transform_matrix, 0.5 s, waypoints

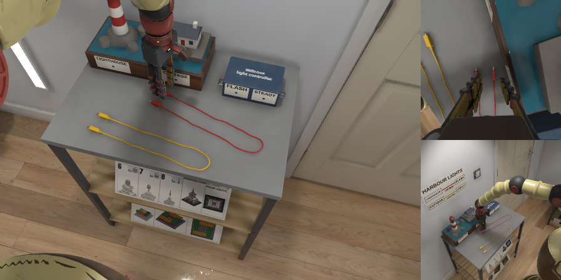R 665 315 54, -1 0 -100, 100 5 -1, 44. Base. Camera 196 -127 789, 45 26 -85, 55 -83 3
matrix: -0.049 0.999 -0.007 0.665 0.999 0.049 0.001 0.315 0.002 -0.007 -1.000 0.054; gripper: 0.044
base: 0.000 0.000 0.000

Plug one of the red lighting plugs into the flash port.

matrix: -0.040 0.999 -0.001 0.672 0.999 0.040 -0.003 0.312 -0.003 -0.001 -1.000 0.024; gripper: 0.024
